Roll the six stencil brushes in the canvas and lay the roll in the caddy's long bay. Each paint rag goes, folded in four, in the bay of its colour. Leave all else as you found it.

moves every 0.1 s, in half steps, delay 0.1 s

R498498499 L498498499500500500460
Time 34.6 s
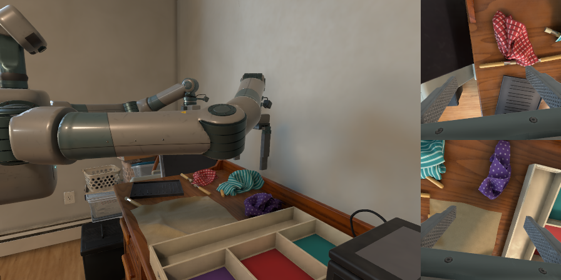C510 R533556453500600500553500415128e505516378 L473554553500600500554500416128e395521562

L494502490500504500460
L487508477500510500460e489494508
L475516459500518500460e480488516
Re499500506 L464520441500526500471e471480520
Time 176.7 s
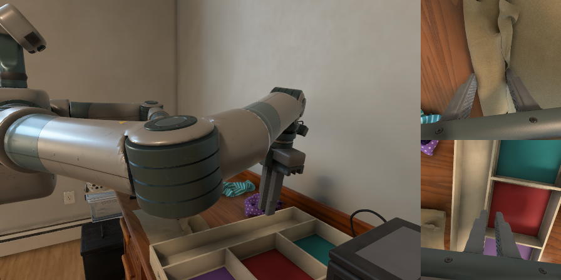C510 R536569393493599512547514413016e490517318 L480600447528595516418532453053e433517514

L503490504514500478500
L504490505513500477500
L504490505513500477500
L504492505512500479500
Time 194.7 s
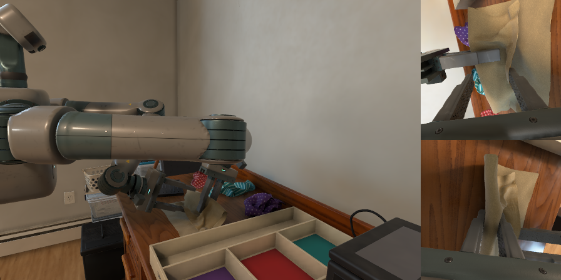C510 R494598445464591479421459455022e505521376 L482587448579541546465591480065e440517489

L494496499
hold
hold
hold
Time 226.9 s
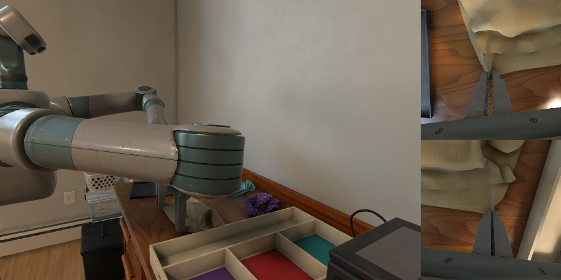C510 R478599418500600499550499413002e499521337 L455599459499600500550500413007e422503532

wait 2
R490498497500498500500 L490498497499502502500
R483496493499494502500 L482498492499506502500
R473496487499488502500 L473496487499510502500
R468494483498484504500 L468494483496516503500
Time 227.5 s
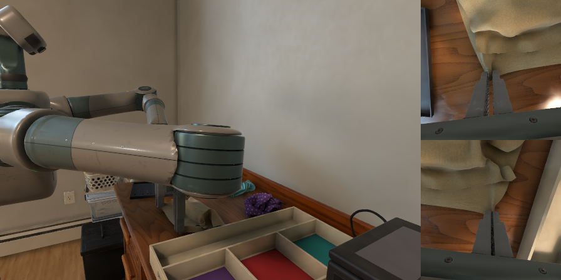C510 R477599417499600499552500414002e499521337 L453599458499600499548500412007e422503532

R465492481497480505500 L467490482495518504500
R468490483497480505500 L467490482495520504500
R473488487497478505500 L474486486497522505500
R478486490499478506500 L479486488497522505500
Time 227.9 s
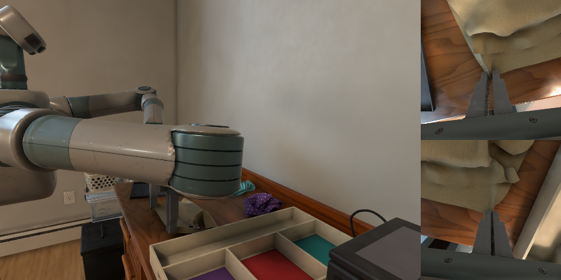C510 R472598414497600498561500420002e498521336 L448598455497600497539499408007e422503532

R487484495499476506500 L487484495495524504500
R496484500500472504500 L494484499496526503500
R504482505499470502500 L502482505497528501500
R511480508499470502500 L510478508498530499500e496490503
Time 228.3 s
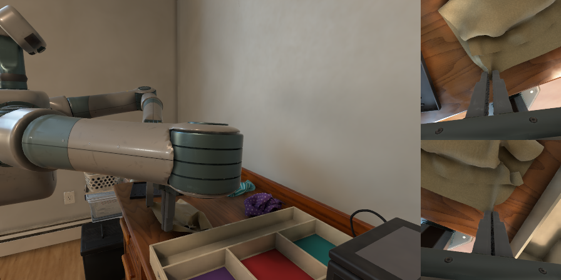C510 R469595413494600497572502431002e498520335 L446595454493600496524498403007e422503533

R517476511502468501500 L517476511498532499500e495490504
R520474513502468501500 L520474513498532499500e494490506
R520472513502468501500 L520474513498532499500
R520472513502472501500 L520472513499532497500
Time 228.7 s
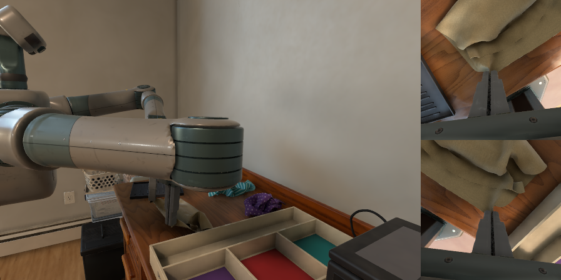C510 R472591415494600496585503447002e499518336 L449591456493600496504496400002e421501533

R516472509502480501500 L517472511499524497500
R514470508e500480504 L513472509498516499500
R510472508 L511474508498510499500
R509476509 L511476506500508500500
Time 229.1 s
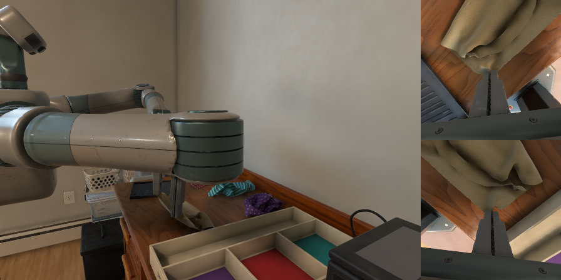C510 R476586417494600496591504459002e499514337 L453586458493600496487495401002e420499535

R506482506 L507480504501506498500
R504486505 L504484502501506498500
L501490503
hold
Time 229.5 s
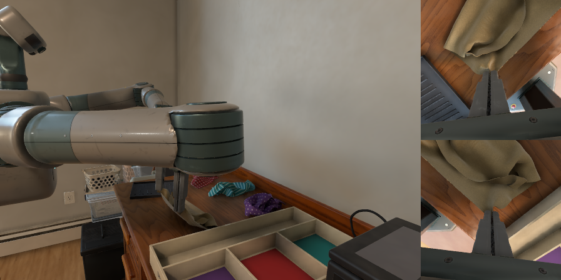C510 R478583418494600496591504459002e499513338 L454583458493600496483495402002e420498534

hold
hold
hold
hold
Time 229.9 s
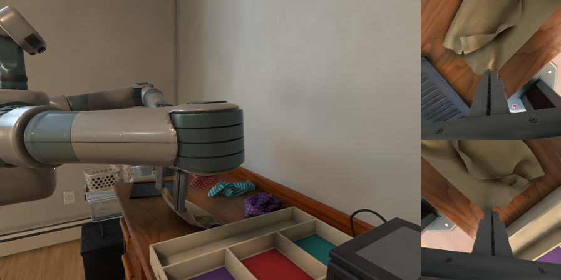C510 R478583418494600496591504459002e499513338 L454582459494600496483495402002e419498534

hold
hold
hold
hold
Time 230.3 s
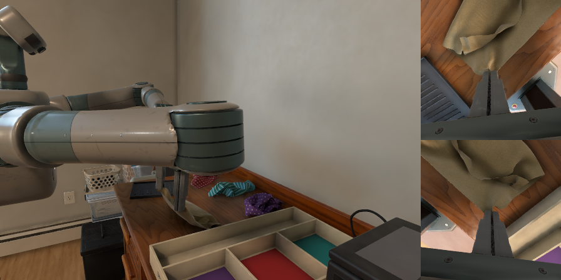C510 R478583418494600496591504459002e499513338 L454582459494600496483495402002e419498534

hold
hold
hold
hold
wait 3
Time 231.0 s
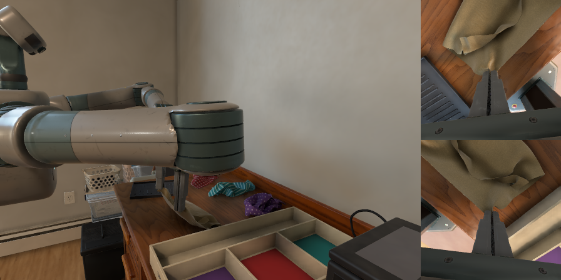C510 R478583418494600496591504459002e499513338 L454582459494600496483495402002e420498534

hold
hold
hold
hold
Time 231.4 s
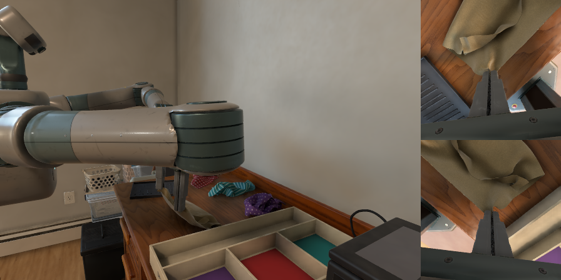C510 R478583418494600496591504459002e499513338 L454582459494600496483495402002e420498534

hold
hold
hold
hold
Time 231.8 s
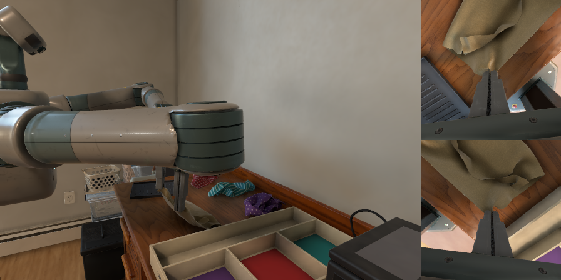C510 R478583418494600496591504459002e499513338 L454582459494600496483495402002e420498534

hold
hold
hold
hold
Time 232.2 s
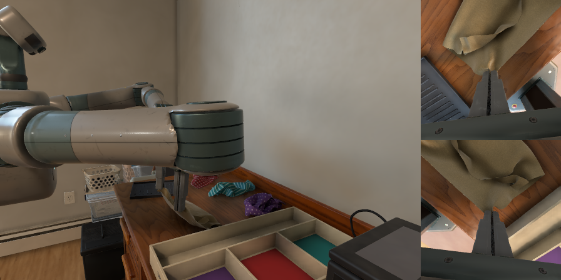C510 R478583418494600496591504459002e499513338 L454582459494600496483495402002e420498534

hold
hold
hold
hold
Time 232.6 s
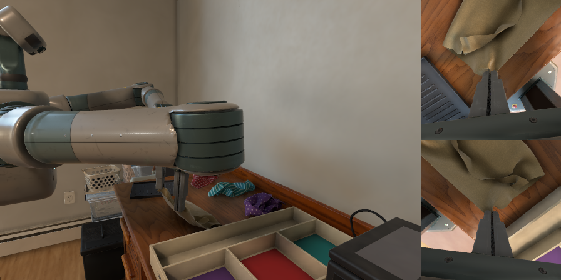C510 R478583418494600496591504459002e499513338 L454582459494600496483495402002e420498534

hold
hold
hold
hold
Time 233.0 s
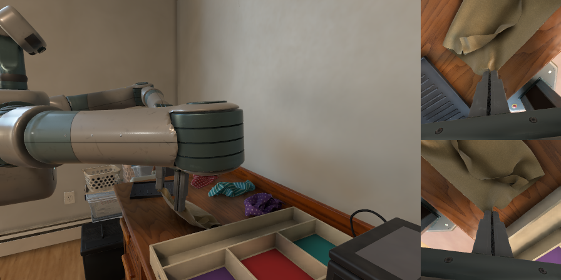C510 R478583418494600496591504459002e499513338 L454582459494600496483495402002e420498534

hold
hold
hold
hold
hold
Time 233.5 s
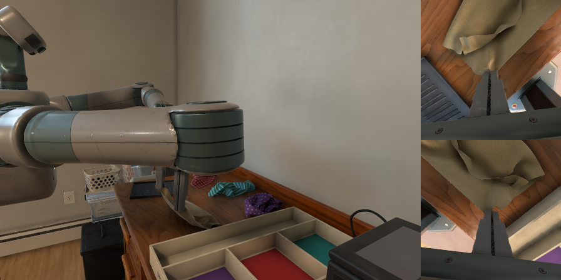C510 R478583418494600496591504459002e499513338 L454582459494600496483495402002e420498534

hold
R500492500 L499494502
R501488503 L501488503
R503480504 L503480504
R503476504 L502476505
